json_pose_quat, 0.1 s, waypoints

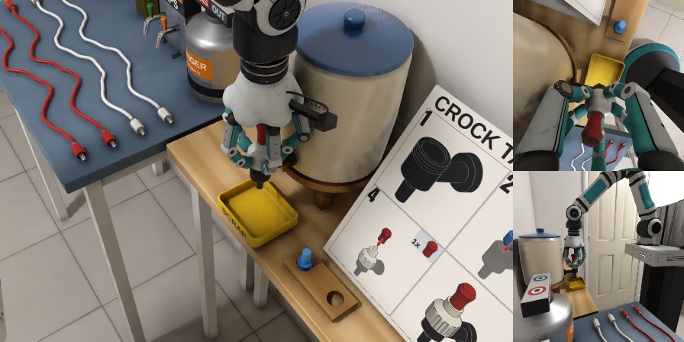R 530 71 138, 2 0 -100, -91 42 -2, 35, tips 0 -26 146, 25 -9 147, 16 20 146, -14 21 145, -25 -7 146. Camera 297 -422 701, 28 61 -74, 92 -39 3
{"arm": {"position": [0.530, 0.071, 0.138], "rotation": [0.008, -0.540, 0.841, -0.005], "gripper": 0.035, "thumb": [0.000, -0.026, 0.146], "index": [0.025, -0.009, 0.147], "middle": [0.016, 0.020, 0.146], "ring": [-0.014, 0.021, 0.145], "little": [-0.025, -0.007, 0.146]}}

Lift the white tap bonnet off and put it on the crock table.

{"arm": {"position": [0.529, 0.071, 0.141], "rotation": [0.000, -0.552, 0.834, 0.002], "gripper": 0.021, "thumb": [0.000, -0.014, 0.141], "index": [0.008, -0.006, 0.139], "middle": [0.005, 0.010, 0.140], "ring": [-0.005, 0.009, 0.138], "little": [-0.005, -0.005, 0.136]}}
